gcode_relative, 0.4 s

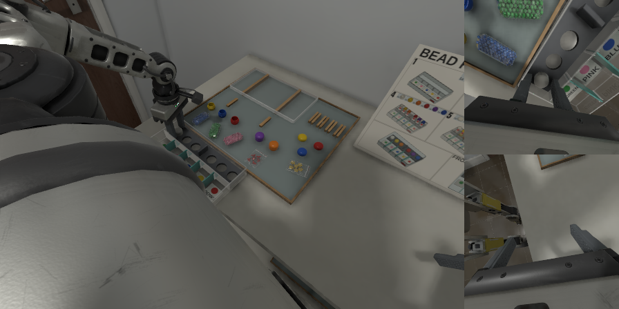R 351 -111 943, -4 50 -86, 100 8 0, 110. L 269 544 831, 0 0 -100, -89 -46 -1, 39. Base. Head 50 53. Camera 88 57 1341, 39 46 -80, 77 -64 0

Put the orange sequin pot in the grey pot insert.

T2 G91 G1 X20.6 Y-24.9 Z35.8 A-0.2 B0.0 C-2.2 S39.0
